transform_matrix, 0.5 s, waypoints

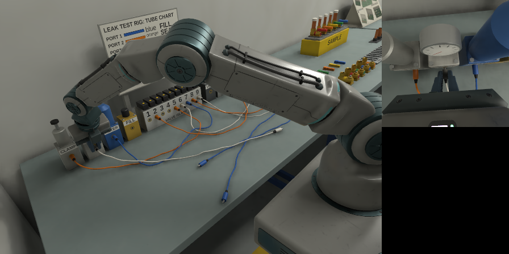R 709 353 906, 41 -2 -91, -4 -100 1, 12. Base. Camera -41 506 1353, 68 -51 -52, -65 -75 -12
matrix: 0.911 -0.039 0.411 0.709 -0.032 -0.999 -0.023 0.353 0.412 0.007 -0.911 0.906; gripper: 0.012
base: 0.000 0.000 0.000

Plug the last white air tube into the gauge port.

matrix: 0.906 -0.038 0.421 0.713 -0.032 -0.999 -0.019 0.353 0.421 0.004 -0.907 0.906; gripper: 0.000
base: 0.000 0.000 -0.001
